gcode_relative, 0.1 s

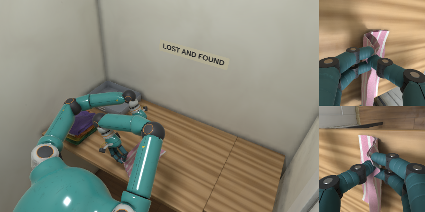R 363 34 905, 3 -50 -86, -6 86 -50, 0, tips 0 -3 142, 12 7 144, -12 6 144. L 583 48 906, 4 -50 -86, 6 -86 50, 0, tips 0 3 142, 12 -5 144, -12 -7 145. Base. Camera -203 -527 1885, 65 42 -63, 57 -82 4

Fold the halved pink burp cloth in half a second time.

T1 G91 G1 X-0.1 Y1.8 Z-2.5 A-0.2 B-0.1 C0.0 S0.0
T2 G91 G1 X0.0 Y1.7 Z-1.9 A-0.2 B0.0 C0.0 S0.0
